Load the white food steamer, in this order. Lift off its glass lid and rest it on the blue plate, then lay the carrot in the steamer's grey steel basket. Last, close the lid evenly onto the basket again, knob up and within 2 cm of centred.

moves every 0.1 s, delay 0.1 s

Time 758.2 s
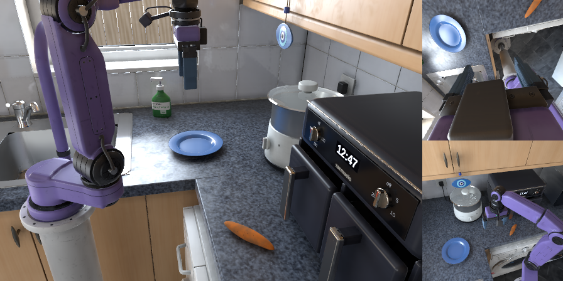C529 R488565442500600500518500402094e444518392

hold
R506501500500498498500
R515503501501495494494
R524504503503492491500
R531505505504490489497
R535504506504489487500
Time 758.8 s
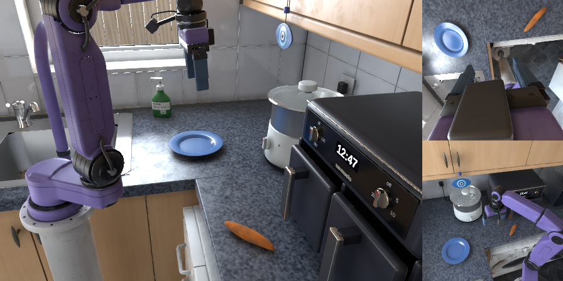C529 R497566444512599504529501404085e445518392

R536502505505488487496
R537500505505487487500
R537499505506487487500
R537498506507487488500
R536498507508487488500
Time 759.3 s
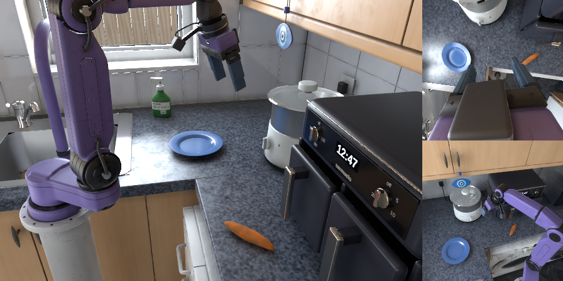C529 R516567446531594518550500413081e446518392

R535498509508488488500
R535497510509488489503
R535498511510488489500
R534499511511489488500
R534501513512490488500
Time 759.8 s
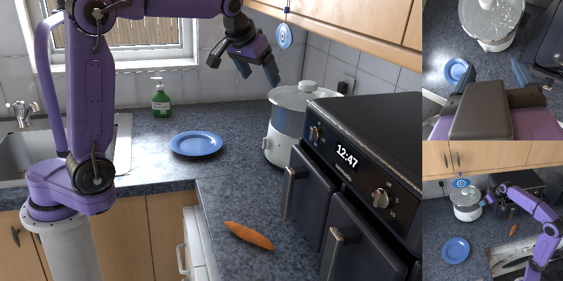C529 R537566452544579543570500429085e454519393

R534505515512492489495
R533510518513494489500
R530514520513496489500
R528518521512499490506
R525520522511501491500
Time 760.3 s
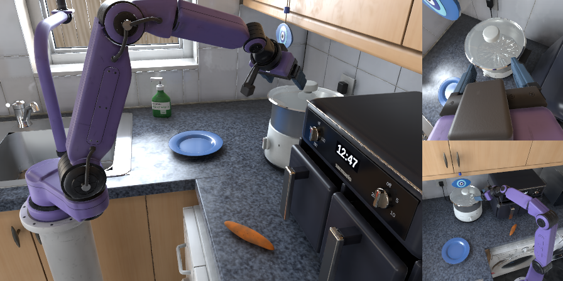C529 R554571460552559562577500436080e464523395

R520518520508501493500
R514513517505501496500e514511511
R508507512
R503503506
hold
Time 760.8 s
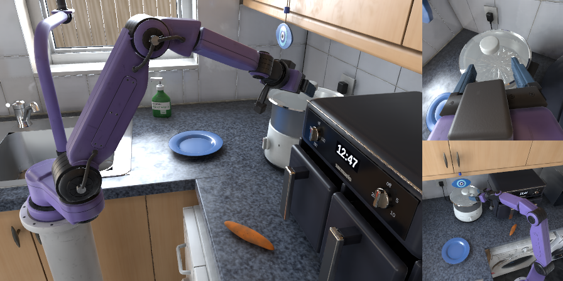C529 R562578469557547567576500435080e473530400

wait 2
R500500500
R503501504
R509503511
R515506519
R520507526
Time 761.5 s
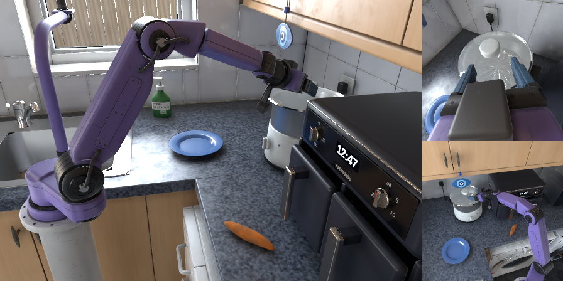C529 R566579473557547567576500435080e477532404

R520506527
R518504524
R515502518
R511501514
R507501509
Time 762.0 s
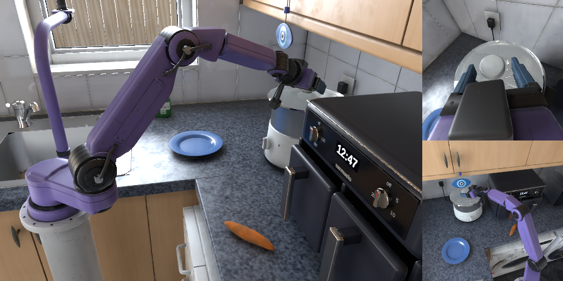C529 R575582485557547567576500435080e486537414

R503500504
hold
hold
R500500500500501500460
R500500500500501500460
R500500500500500500460
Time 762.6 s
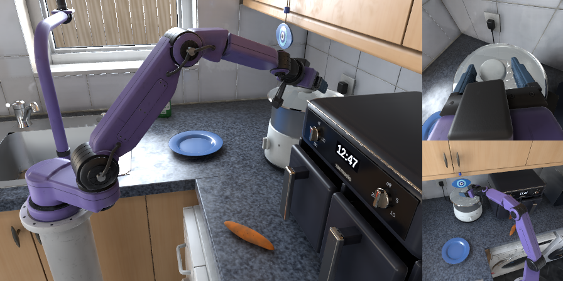C529 R576582486558547566575500434080e487538415

hold
R500500500500500500460
R500500500500500500490
R500496500500500500490
R500488500500500500490
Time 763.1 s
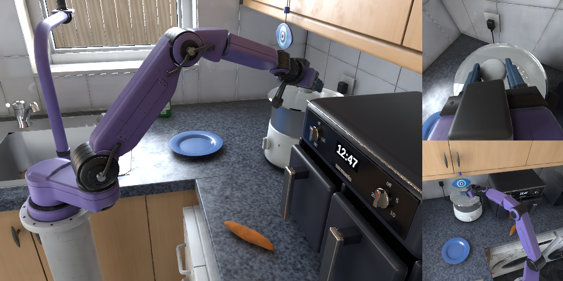C529 R576582486558547567576500434055e487538415

R500484500
R500490500
hold
hold
hold
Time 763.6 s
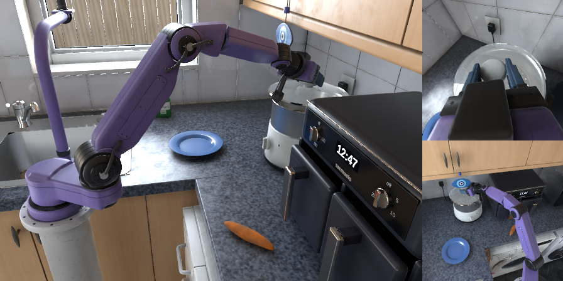C529 R576577486558547567576500434055e486536415

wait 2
R488498496500501500500
R474496493500502500500
R462494496501502500500
R454494501500501500500
R450495507
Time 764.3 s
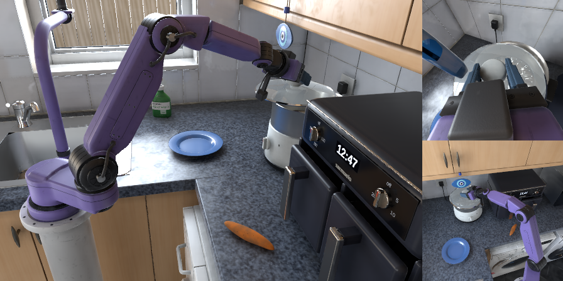C529 R563576485560547565574500432055e478531411

R451496512
R452497515
R452498518
R452501519
R453506519
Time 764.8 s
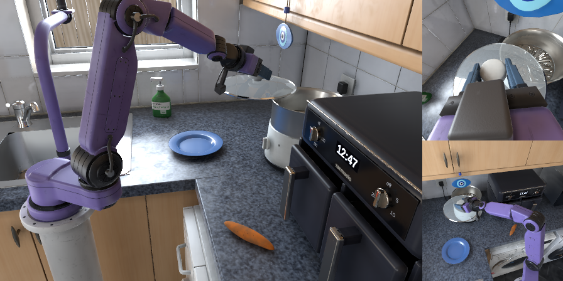C529 R534574493560547565574500432055e459521410

R454513517
R456520514500502500500
R460530509500503500500
R465538505500504500500
R470542503500504500500e499511521
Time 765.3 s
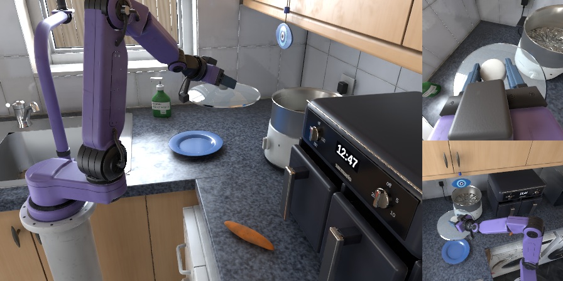C529 R511588500563547562570500429055e454521415

R472544504500503501500
R473544504500502501500
R473542505500501500500
R475539505
R479536505
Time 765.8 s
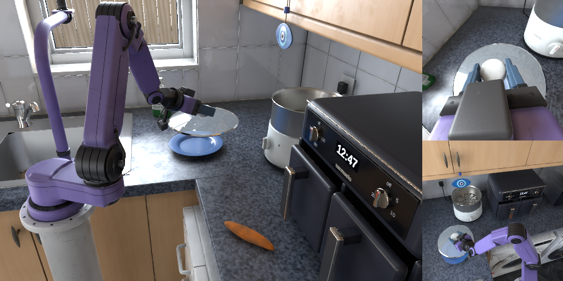C529 R497610502565547560567500426055e453527429

R484532504
R489528503
R494523503
R497518502
R499513501
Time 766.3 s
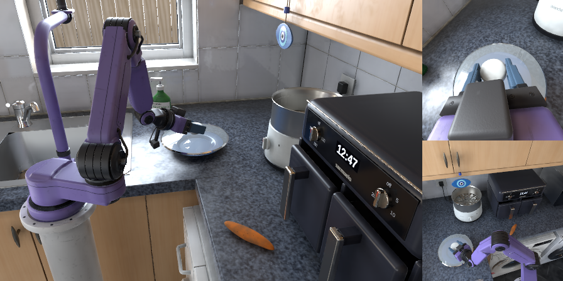C529 R491627505565547560567500426055e451538445

R500508500500499500525
hold
R500502499
hold
hold
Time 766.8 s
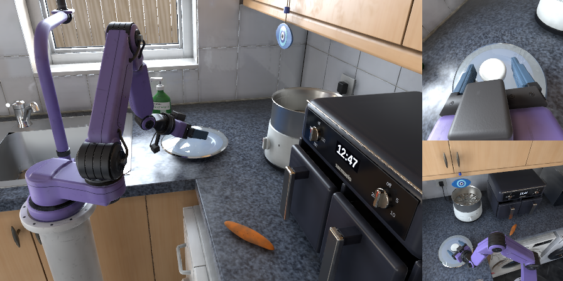C529 R491629505565547560568500427080e451539446

hold
R492493492499498501500
R485485484498495502500
R485481483496491504500
R488481483494487506500
R494482482492485506500
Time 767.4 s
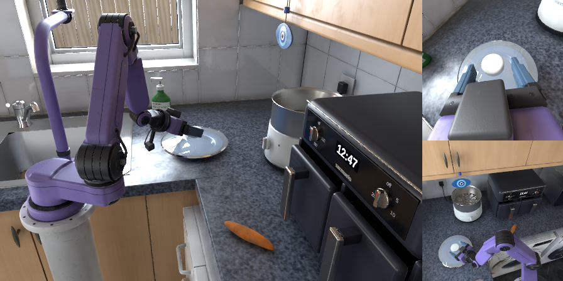C529 R486624500558551563574500432080e450532437

R500483482491485506500
R506483478489487507500
R512484471488490507494
R521487464488497507500
R527492460488503506487
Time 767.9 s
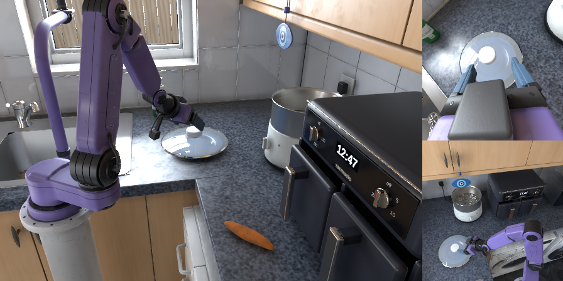C529 R486614487534569564588500453080e452522412

R523495468491506504500
R517498477495507503500
R513501481496507502500
R513501482496507502500
R515500480496509502495
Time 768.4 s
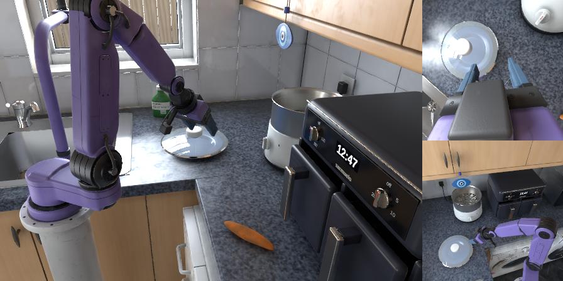C529 R498611470533581549583500444067e451518402

R519499472496513503500
R522500466496516504500
R521502465496517504500
R518503466496518504500
R514503466496518504500
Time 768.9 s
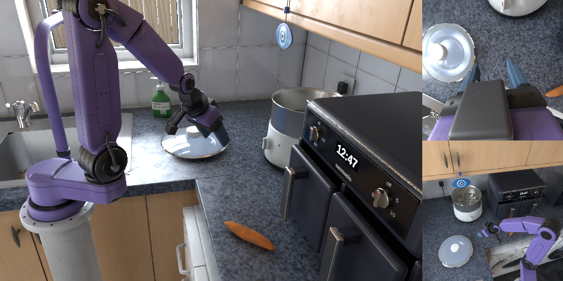C529 R507611455538586535567501426062e449518400

R510503467497518504500
R508503468497518504500e493500502
R506503468497518504500e493500503
R505503469498518503500
R504504471499518503500
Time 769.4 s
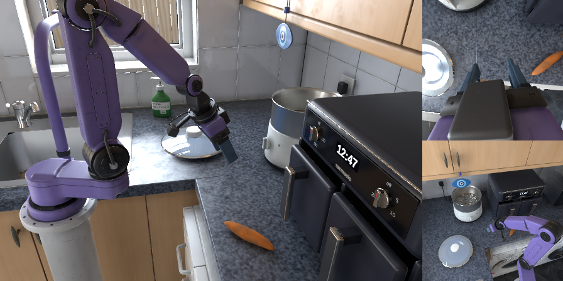C529 R513613435540591515534500406062e446518400

R504503472499518503500
R505502472499518502500
R506502472499518502500
R506502471500518502500
R507502471500519502500
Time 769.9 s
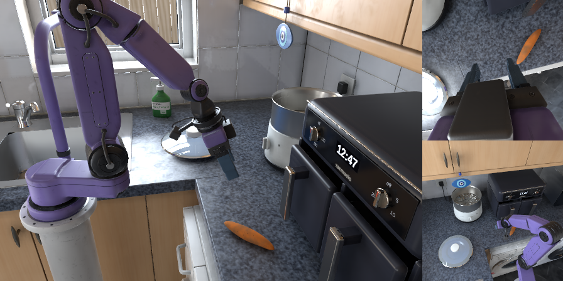C529 R515615421538592502504500400062e446518401

R509502472500519502500
R509502473500518501500
R508503472500518501500
R508504473500518501500
R508504474500517501500
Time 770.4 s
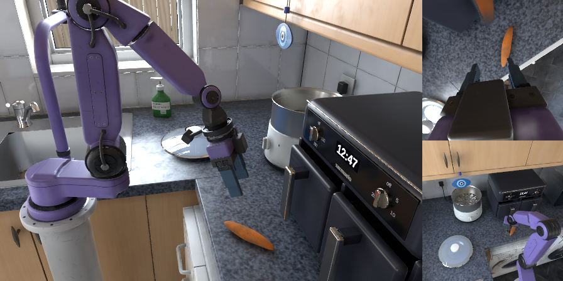C529 R520616403533594488465501406062e452518401

R508506478500515501500
R506509482500512500500
R504510488499508500500
R502510493499505500500
R501506497500503500500
